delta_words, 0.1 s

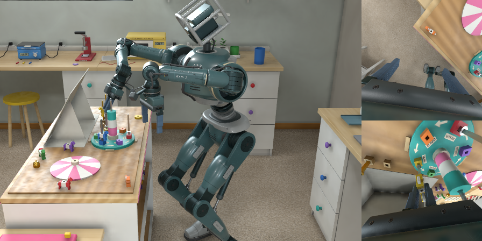R -362 743 1960, -42 87 -24, 51 1 -86, 15. L -106 632 1509, 0 100 0, -51 0 86, 110. Base. Camera 887, 0 38 93, 100 0 0

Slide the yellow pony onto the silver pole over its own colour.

R down 32 away 1 close 8 B500500500
